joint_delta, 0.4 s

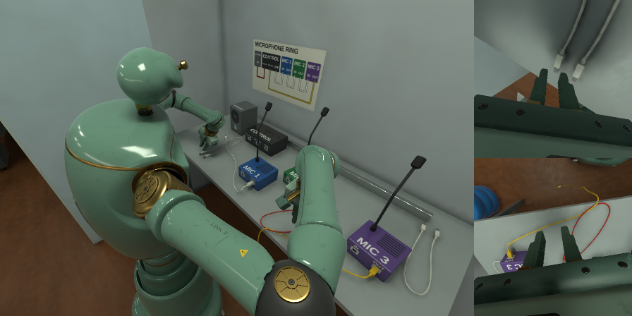R joints 130 70 -115 123 134 -106 64, 407 -323 999, 0 0 -100, -32 95 0, 27. L joints 73 68 -85 128 129 -141 -44, 311 369 860, -30 38 -87, 28 -84 -46, 19. Torso joints 282. Base. Camera 104 -593 1507, 31 74 -60, 92 -40 -2

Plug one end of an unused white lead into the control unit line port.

R500499500500500500500500 L476492507474470507463500 B500500500
